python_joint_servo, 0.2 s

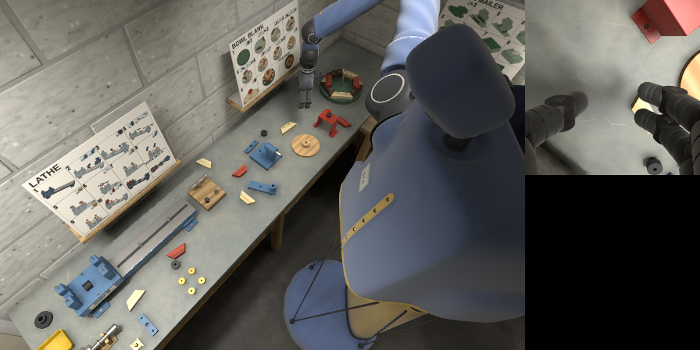R joints 47 111 -88 115 -48 -3 -6, 270 -782 978, 1 0 -100, -16 99 0, 49, tips 0 -37 176, 15 35 178, -15 35 178. Torso joints 904. Base. Camera 370 380 2106, 4 -53 -84, -100 -8 0
arm.servo_j([0.818, 1.939, -1.543, 2.012, -0.836, -0.048, -0.097])
arm.gripper.move(0.049)
arm.move_thumb(0.000, -0.037, 0.176)
arm.move_index(0.015, 0.035, 0.178)
arm.move_middle(-0.015, 0.035, 0.178)
torso.move(0.904)
base.move(0.000, 0.000, 0.000)

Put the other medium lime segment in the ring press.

arm.servo_j([0.822, 1.908, -1.536, 2.027, -0.855, -0.075, -0.220])
arm.gripper.move(0.051)
arm.move_index(0.015, 0.036, 0.178)
